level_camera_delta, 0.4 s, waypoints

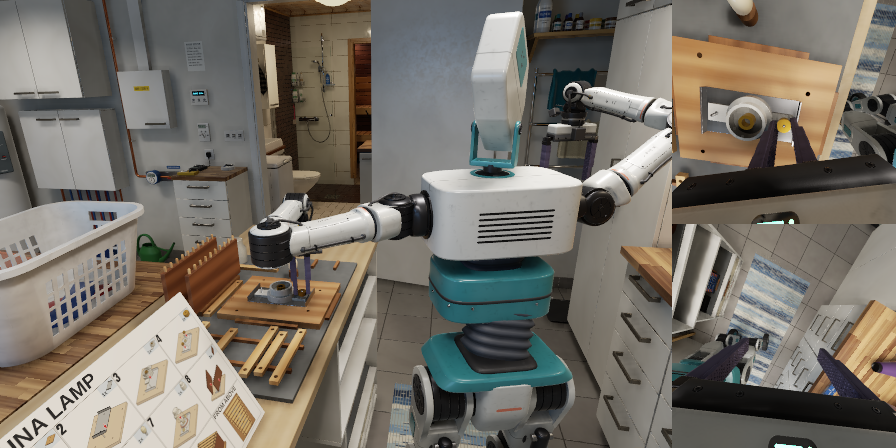R 709 327 1318, 0 100 0, 100 0 9, 128. L -119 585 1113, 0 100 -1, 100 0 6, 24. Base. Camera 647, -1 33 94, 100 3 0

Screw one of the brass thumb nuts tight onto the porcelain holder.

R500500500 L501498499500500500515 B500500500
